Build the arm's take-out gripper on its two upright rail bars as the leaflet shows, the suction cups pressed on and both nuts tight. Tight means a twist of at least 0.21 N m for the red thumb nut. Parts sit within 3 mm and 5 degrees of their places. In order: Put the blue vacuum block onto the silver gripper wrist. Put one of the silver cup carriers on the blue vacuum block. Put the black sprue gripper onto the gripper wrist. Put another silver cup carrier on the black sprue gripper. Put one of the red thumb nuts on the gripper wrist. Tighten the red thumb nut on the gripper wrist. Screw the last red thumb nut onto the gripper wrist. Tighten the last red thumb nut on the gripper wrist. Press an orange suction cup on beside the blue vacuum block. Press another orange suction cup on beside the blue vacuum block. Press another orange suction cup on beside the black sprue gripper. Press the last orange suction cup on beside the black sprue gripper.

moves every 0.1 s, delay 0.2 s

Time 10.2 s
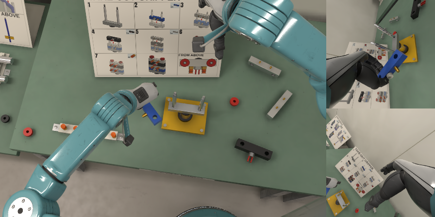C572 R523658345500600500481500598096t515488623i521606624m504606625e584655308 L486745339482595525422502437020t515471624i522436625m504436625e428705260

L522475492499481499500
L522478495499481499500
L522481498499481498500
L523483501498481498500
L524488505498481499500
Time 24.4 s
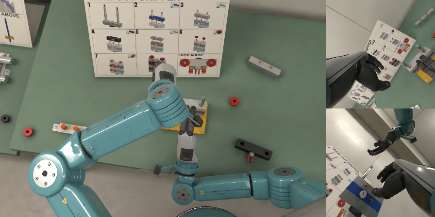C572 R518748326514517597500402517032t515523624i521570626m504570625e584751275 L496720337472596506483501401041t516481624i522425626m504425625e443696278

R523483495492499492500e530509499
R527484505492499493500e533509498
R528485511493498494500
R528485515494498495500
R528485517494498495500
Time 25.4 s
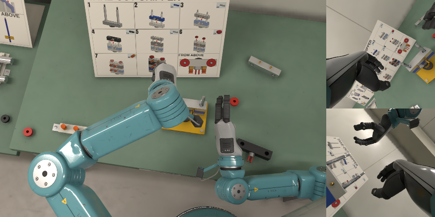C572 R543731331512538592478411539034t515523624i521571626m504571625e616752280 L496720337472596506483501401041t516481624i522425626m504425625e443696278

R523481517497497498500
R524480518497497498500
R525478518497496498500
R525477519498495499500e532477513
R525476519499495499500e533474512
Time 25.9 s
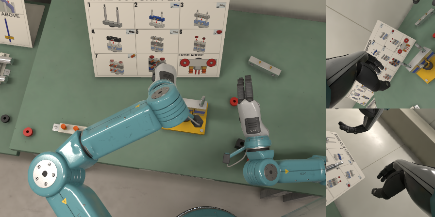C572 R556721340508543590472414543034t515523624i521571626m504571625e630745286 L496720337472596506483501401041t516481624i522425626m504425625e443696278

R524476518499495499500e532473509
R522477518499495498500
R521479519499495498500
R521483521499495499500
R522493529500494499500
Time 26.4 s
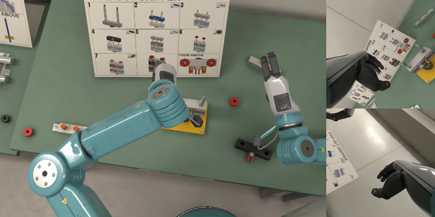C572 R568709350501545589465416542034t515523624i521571626m504571625e647730291 L496720337472596506483501401041t516481624i522425626m504425625e443696278

R523504536500493498500
R520510533500494498500
R515511524500496499500
R508508513
hold
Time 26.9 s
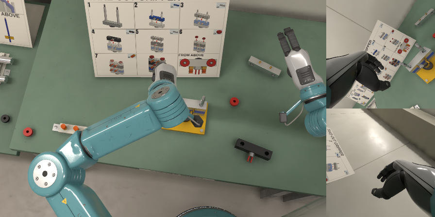C572 R579708365493545589459418539034t515523624i521571626m504571625e660721286 L496720337472596506483501401041t516481624i522425626m504425625e443696278

hold
hold
L508506493499501499500
L518512485499502498500
L528518478499503497500
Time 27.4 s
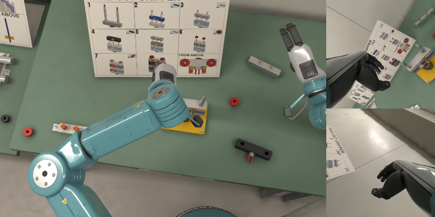C572 R580709367492545589458418538034t515523624i521571626m504571625e661721286 L497721336472596506483501401041t516481624i522425626m504425625e443696279

L534522474499503496500
L536525473499503495500
L538526473498504495500
L539526476498504495500
L540526479498504496500e523516509
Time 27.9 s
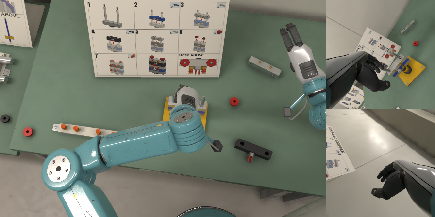C572 R580709367492545589458418539034t515523624i521571626m504571625e661721286 L514733322480598505477500403041t516481624i522425626m504425625e449705281

L541526481498504495500
L542527484498504495500
L543527487499504495500
L544527490499504495500
L544527493498504495500
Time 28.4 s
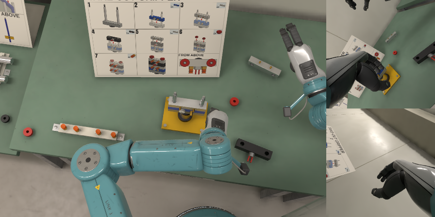C572 R580709367492545589458418539034t515523624i521571626m504571625e661721286 L537747313488599503470500405041t516481624i522425626m504425625e463715285

L545528496498505495500
L544527499499505495500e529514500
L542526501499504495500e528512499
L535521502499503495500e523510498
L525515501500502496500e516507498
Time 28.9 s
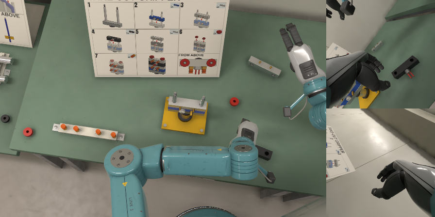C572 R580709367492545589458418539034t515523624i521571626m504571625e661721286 L560761311497600500463499407041t516481624i522425626m504425625e480724285

L513508501e508503499
Le502502499
hold
hold
L499508500
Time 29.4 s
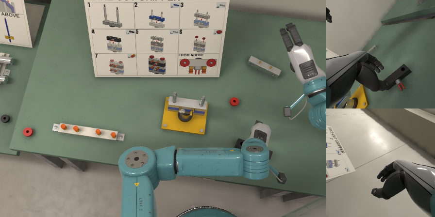C572 R580709367492545589458418539034t515523624i521571626m504571625e661721286 L567765311500600500461500408041t516481624i522425626m504425625e485726285

L500517501
L499523501
L499524501t500499500i499501500
L500522501t500494499i499504499m500502499
L500517501t500497500i500503500m500503500
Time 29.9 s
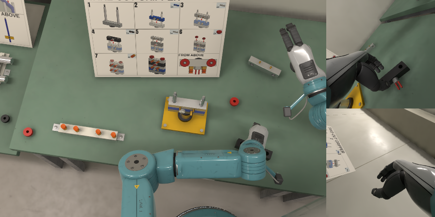C572 R580709367492545589458418539034t515523624i521571626m504571625e661721286 L567774311500600500461500408040t516481624i521425626m504425625e484730282

L500510500t499495500i500505500m500505500
Li500504500m500504500
L500502500t500496500i500505500m500505500
Lt500496500i500505500m500505500
L500501500t500496500i500505500m500505500
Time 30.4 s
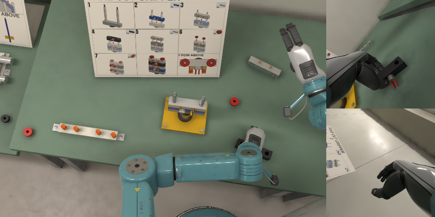C572 R580709367492545589458418539034t515523624i521571626m504571625e661721286 L567779311500600500461500408028t515475624i521432625m504431625e484732281

L500501500t500501500i500505500m500505500
Lt500499500i500501500m500501500
Lt501489497i500506498m500502499
L500501499t502478494i499511496m500504498
Lt503473491i499516495m500507497
L500499500i499516494m500508497
L499490500t503474491i500517494m501509497
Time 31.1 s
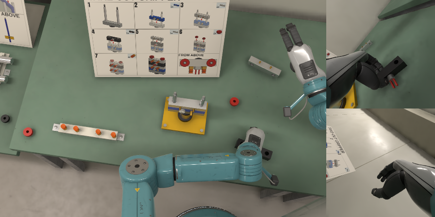C572 R580709367492545589458418539034t515523624i521571626m504571625e661721286 L567779311500600500461500408021t515472624i521436625m504436625e484732280

L497479499t503475491e497490507
L487470496499498501500e490487508
L477467493498496501500e482487506
L474471495498496501500
L475476499498496501500
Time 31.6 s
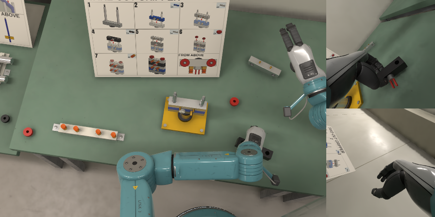C572 R580709367492545589458418538034t515523624i521571626m504571625e661721286 L563770310499600500463499407020t515471624i522437625m505436625e480728283

L476478503498496500500
L476479505499496500500
L476479506499497500500
L476478507499497500500
L476477509499497500500
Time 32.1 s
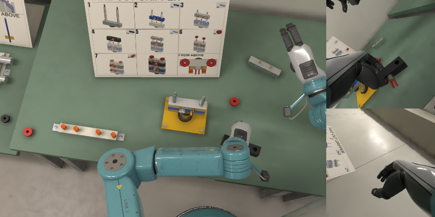C572 R580709367492545589458418538034t515523624i521571626m504571625e661721286 L550758310499600497470497405020t515471624i522437625m505436625e470723283

L477477510499496500500
L477477510499496500500e483485501
L478477511500497500500e483484500
L479477511500498499500e484486499
L480478511500498499500e485487498
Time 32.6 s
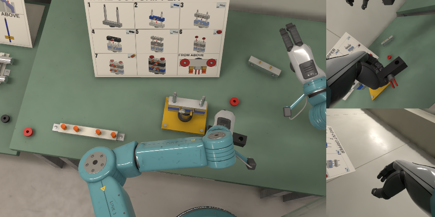C572 R580709367492545589458418539034t515523624i521571626m504571625e661721286 L538746315500600496476496403020t515471624i522437625m505436625e461716283

L481478512500497499500t504475491
L481477513500497499500
R500500500 L482478513500498499500
L482477514500498499500
L482476515501498499500
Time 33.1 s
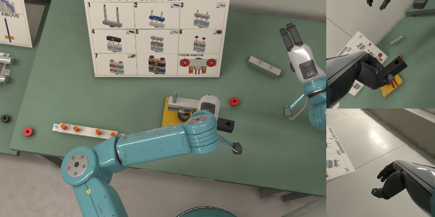C572 R580709367492545589458418538034t515523624i521571626m504571625e661721286 L527734322502600496480496402020t515471624i522437625m505436625e454709282

L481476517501498498500
L481483522501498498500
L482492526502498498500
L484501525
L488506520501499499500
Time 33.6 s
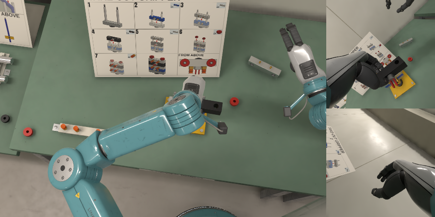C572 R580709367492545589458418538034t515523624i521571626m504571625e661721286 L518724332505600497483498401020t515471624i522437625m505436625e449704281

L494505512501499499500
hold
hold
hold
hold
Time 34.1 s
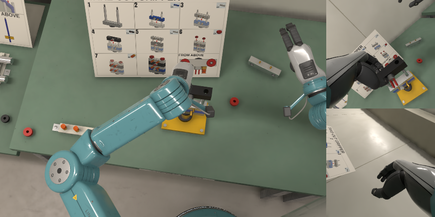C572 R580709367492545589458418539034t515523624i521571626m504571625e661721286 L514726339506600499485500401020t515471624i522437625m505436625e448705280

L500505500500499502500
L500510500501499503500
L500513500
L500514500
L500518500
L500523500e497509495
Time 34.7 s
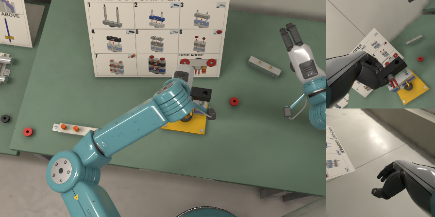C572 R580709367492545589458418539034t515523624i521571626m504571625e661721286 L514730339503600500485501401020t515471624i522437625m505436625e449708280

L500527500
L500527500
L500522499
L500514499
L500507500
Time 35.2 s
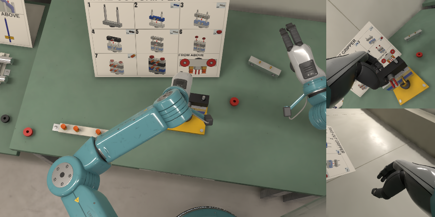C572 R580709367492545589458418539034t515523624i521571626m504571625e661721286 L514743339504600500486500401020t515471624i522437625m505436625e448714277

L500502500
hold
hold
R500505502496502501500 Lt503481494i498513496m500507497
R500511504492505503500e494501506 Lt501493499i499504499m500502499
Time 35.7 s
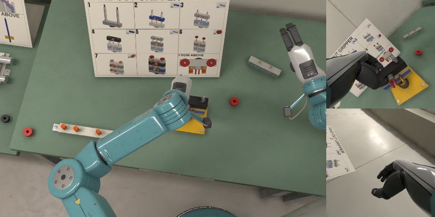C572 R580709367492545589458418539034t515523624i521571626m504571625e661721286 L514746339504600500486501401020t515471624i522437625m505436625e448715276

R501516505488508504500 L500499500t500501500i500499500m500499500
R502519506486509505500 L500497500t500501500i501499500m500499500
R502521506485510505500 L500489499t500501500i501498500m500498500
R502521506486510505500 L500479500t500502500i500498500m500498500
R502521506486510505500 L500470500t500505500i500494500m500494500
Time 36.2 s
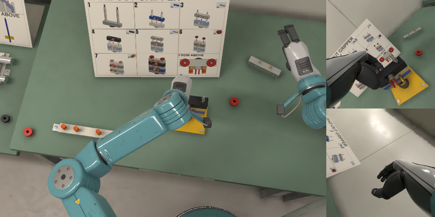C572 R581719370500563578471425560034t515523624i521571626m504571625e655723290 L514744339504600500486501401025t515474624i522434626m505434625e448714277

R502521507485510505500t500499500 L499466500t500507500i499492500m500492500
R503521507485510505500 L494469498
R503521507485510505500 L486475497m499497500
R502521506485510505500 L477486496
R502520507485510504500i500501500m500501500e485501510 L472495495
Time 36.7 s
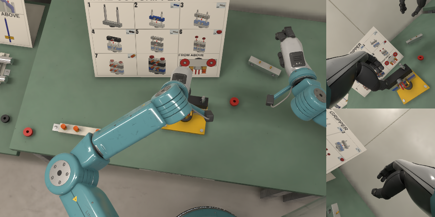C572 R583731372505582558491443582034t515522624i521571626m504571625e647727294 L511729338504600500486501401040t515480624i522426626m505425625e446707279

R502521507486510504500 L473500495
R503521507486510505500 L478500495e484496486
R503522507485510505500 L487500497
R503521508485510505500
R503522508486510505500
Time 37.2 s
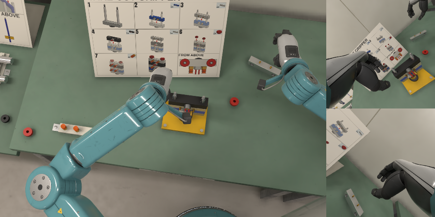C572 R584743375505594532511467594035t515522624i521572626m504572625e638728299 L499727336504600500485501401040t515481624i521425626m504425625e438705272

R504522507486510505500t500499500
R504522507485510505500
R504521508486510505500
R503522508486509505500
R503523507486509505500
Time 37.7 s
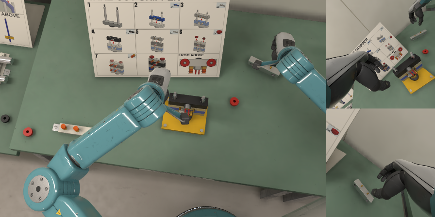C572 R586755378499600505531495595036t515521624i521572626m504572625e629729302 L499727336504600500485501401040t515481624i521425626m504425625e438705272

R504522507486510505500
R504522507486510505500
R503518506488508504500
R502514504492506503500
R501507502496503501500
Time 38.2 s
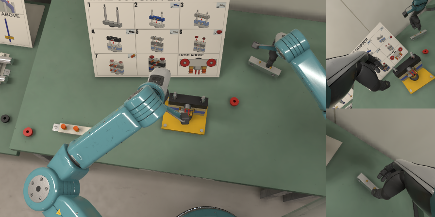C572 R587766381489597481545522586036t515521624i521572626m504572625e620726307 L499727336504600500486501401040t515481624i521425626m504425625e438705272

hold
hold
R500507500
R500516500
R500521500
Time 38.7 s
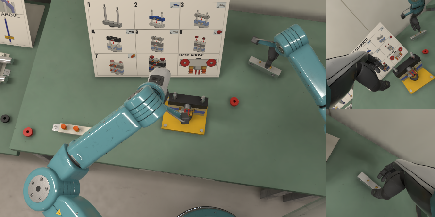C572 R588769381487597477547526584036t515521624i521572626m504572625e618725307 L499727336504600500485501401040t515481624i521425626m504425625e438705272

R500522500t500502500i500498500m500498500
R500519500t500505499i500496499
R500515500t500502500i500497500m500498500
R500509500t500504500i500495500m500495500
R500505500m500495500
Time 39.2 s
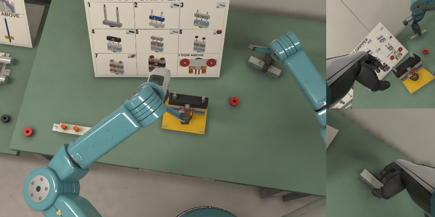C572 R588779381487597477547526584031t515524624i521569625m504571625e616728306 L499727336504600500485501401040t515481624i521425626m504425625e438705272

Rt500503500i500495500m500495500
R500501500t500503500i500495500m500495500
R500501500t500504500i500495500m500495500
Rt500499500i500495500m500495500
Rt500503499i500497499m500498499
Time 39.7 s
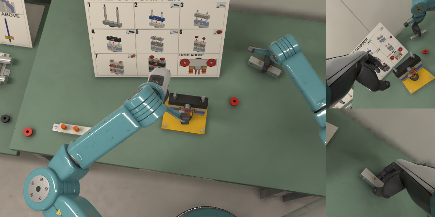C572 R588781381488597478547526584021t515527624i521563626m504563626e616728306 L499727336504600500485501401040t515481624i521425626m504425625e438705272

R500501499t501514496i499492497m501496498
Rt502525492i499487495m501495497
Rt502527491i499485494m501493497
R500500500i499484494m500492497
R500494500
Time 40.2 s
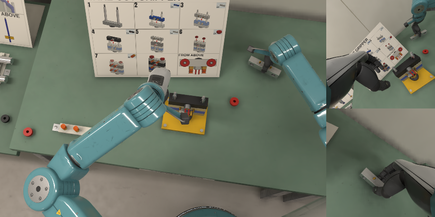C572 R588781381488597478547526584017t515529624i521561625m505562625e616729306 L499727336504600500485501401040t515481624i521425626m504425625e438705272

R500488500e505495503
R500484501i500483494
R500485500
R499491500
hold
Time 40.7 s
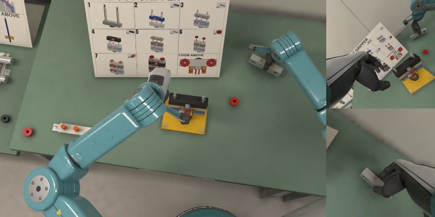C572 R588775381488597477547526584017t515530624i521561626m504562625e618727307 L499727336504600500485501401040t515481624i521425626m504425625e438705272

hold
R500499500 B500501499
B498509489
B495522472
B492535456
B491540450
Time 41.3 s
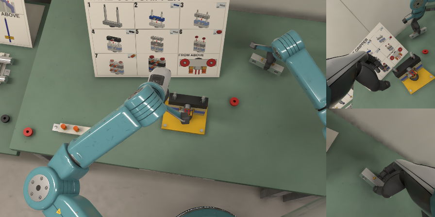C572 R589775379487597478549526583017t515530624i521561626m504562625e617727302 L500727337503600500483501401040t515481624i521425626m504425625e436705274

B492537454
B494525468
B498510487
hold
hold
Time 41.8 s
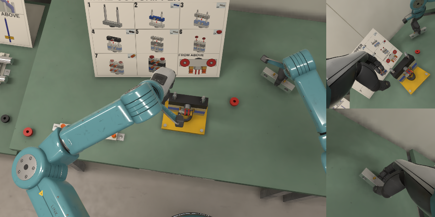C572 R596774365484597480561526575017t515530624i521561626m504562625e613727286 L501727336504600499468501405040t515481624i521425626m504425625e430705284

Rt503523492i499483493
hold
R500499500
hold
hold
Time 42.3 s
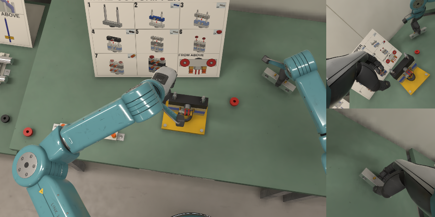C572 R597775365484597480561526575017t515530624i521561625m504562625e614727287 L502727336504600500469501405040t515481624i521425626m504425625e430705283

L500500501
L500500508
L500500517
L499500525
L498500530
L499500526
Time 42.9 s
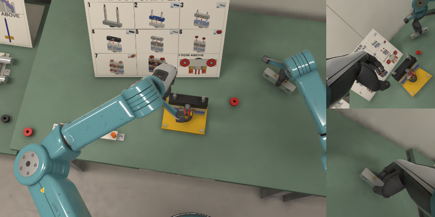C572 R597775365484597480561526575017t515530624i521561625m504562625e614727287 L501727341504600499469500405040t515481624i521425626m504425625e433705285

L500500519
L500500510
hold
hold
hold
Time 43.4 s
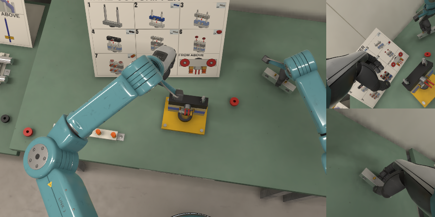C572 R597775365484597480561526575017t515530624i521561625m504562625e614727287 L501727351504600499469500405040t515481624i521425626m504425625e436704288

R500493500
R500487500
R500484500
R500486500
R500492500
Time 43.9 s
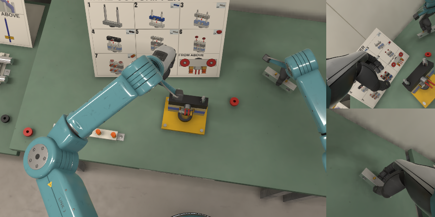C572 R597771365484597480561526575017t515530624i521561625m504562625e614726288 L501727351504600500469501405040t515481624i521425626m504425625e436704288

R500497500
hold
R500499500
B499500500
B491501500
B478504500
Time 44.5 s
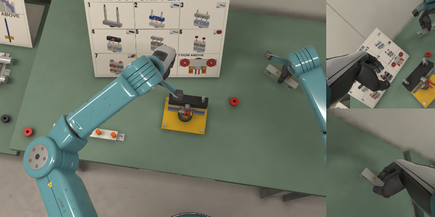C572 R596768365484597480561526575017t515530624i521561625m504562625e614725288 L501727351504600499469501405040t515481624i521425626m504425625e436704287

B469506500
Rt504523492m500491496 B470506500
B482503501
hold
hold
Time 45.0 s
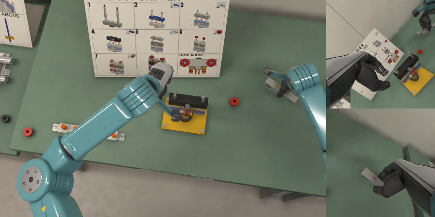C572 R594768352484597480561525575017t516530624i521561625m504561625e612725275 L499727337504600500469501405040t515481624i521425626m504425625e434704275

hold
hold
hold
hold
hold
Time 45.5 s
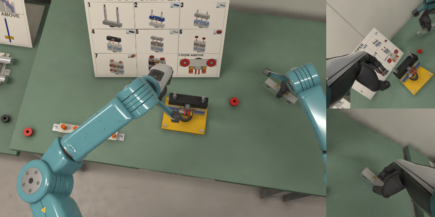C572 R594768353484597480561526575017t516530624i521561625m503561625e612725276 L499727339504600500469501405040t515481624i521425626m504425625e434704275

hold
R492492497505499498500 L492500499
R483483495510498496500 L483500499
R475477492513496494500 L473500499
R471473491515496493500 L469500499
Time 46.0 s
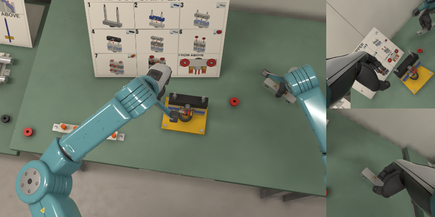C572 R591765352487598487561519577017t516530624i521561625m503561625e613727274 L496727339504600500469501405040t515481624i521425626m504425625e432704274

R470472491517496493500 L473500499
R470471491517495493500 L481500499
R470472491516495493500 L490500500
R469473491517496493500
R469473491517496492500t501523492i499483493
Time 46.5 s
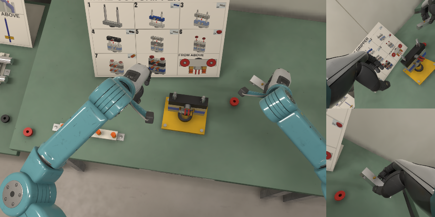C572 R576750349500599516554486583017t516530624i521561625m503561625e612730272 L484727338504600500469501405040t515481624i521425626m504425625e425704268

R470473491517496492500e491497505
R470473492517495493500
R471474492517495493500
R470475491516496493500
R470477491517496493500
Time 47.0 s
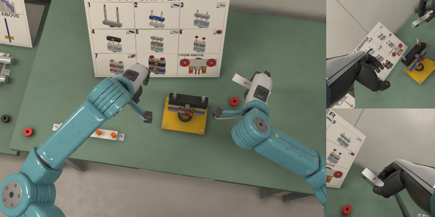C572 R561736346511588547543453577017t515529624i521561625m503561625e607730274 L484727339504600500469501405040t515481624i521425626m504425625e425704269

R470480491517495492500
R471483492517495492500e487496505
R471487492517496493500e486496505
R471490492517496493500
R470493492517495493500
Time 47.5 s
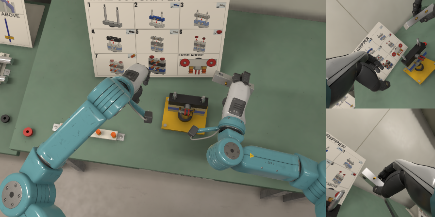C572 R545725342517567572529426561017t515529624i521561625m503561625e599728277 L484727339504600500469501405040t515481624i521425626m504425625e425704269

R471496492517495492500
R471501492517495492500
R471505492517495493500e483501499
R471511493517495493500e481502498
R473514493516496493500e480504496
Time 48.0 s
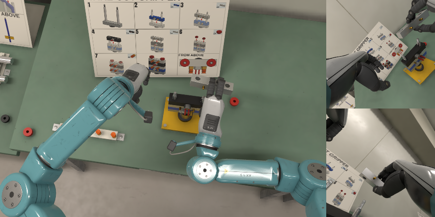C572 R529723339518538591513408536017t515529624i521561625m503561625e590729276 L484727339504600500469501405040t515481624i521425626m504425625e425704269

R477516494514496494500e481505495
R482513496510497496500
R491508498505498498500
R497503499502499499500
hold
